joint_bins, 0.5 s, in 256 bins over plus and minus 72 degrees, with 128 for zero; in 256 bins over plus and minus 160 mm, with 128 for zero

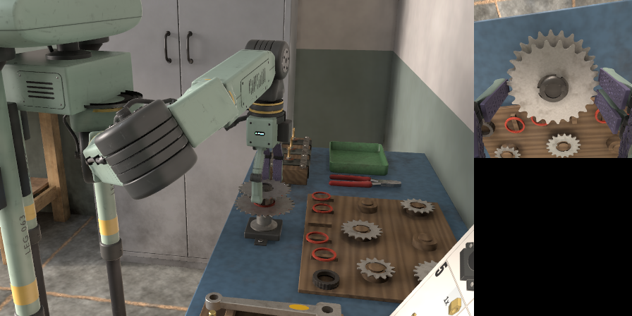R joints 54 106 -63 135 -60 97 -94, 502 95 90, 0 0 -100, -2 100 0, 99. Torso joints 572. Base. Camera 733 -738 459, -31 89 -34, 95 32 0

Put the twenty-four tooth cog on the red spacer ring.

128 128 127 128 127 128 128 187 128 128 128 128
